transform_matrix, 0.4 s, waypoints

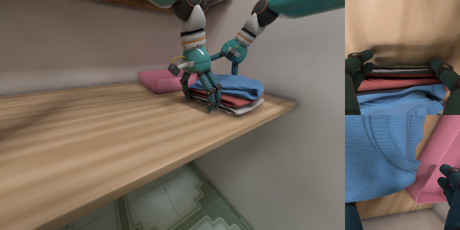R 716 -156 859, 33 41 -85, 33 80 51, 119, tips 0 -69 145, 12 67 147, -12 67 147. L 546 -68 824, 14 -21 -97, 81 58 -1, 94, tips 0 56 145, 12 -55 147, -12 -55 146. Base. Head 2 28. Camera 189 3 954, 88 3 -47, 3 -100 0
right matrix: -0.886 0.328 0.327 0.716 0.445 0.797 0.409 -0.156 -0.126 0.508 -0.852 0.859; gripper: 0.119; thumb: 0.000 -0.069 0.145; index: 0.012 0.067 0.147; middle: -0.012 0.067 0.147
left matrix: -0.568 0.811 0.139 0.546 0.783 0.585 -0.213 -0.068 -0.254 -0.012 -0.967 0.824; gripper: 0.094; thumb: 0.000 0.056 0.145; index: 0.012 -0.055 0.147; middle: -0.012 -0.055 0.146
base: 0.000 0.000 0.000
head: 0.034 0.489

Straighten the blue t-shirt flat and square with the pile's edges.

right matrix: -0.875 0.355 0.330 0.717 0.471 0.783 0.407 -0.153 -0.114 0.511 -0.852 0.858; gripper: 0.116; thumb: 0.000 -0.066 0.146; index: 0.012 0.067 0.146; middle: -0.012 0.067 0.146
left matrix: -0.560 0.817 0.141 0.552 0.788 0.577 -0.215 -0.067 -0.257 -0.009 -0.966 0.825; thumb: 0.000 0.057 0.145; middle: -0.012 -0.052 0.147
head: 0.033 0.489
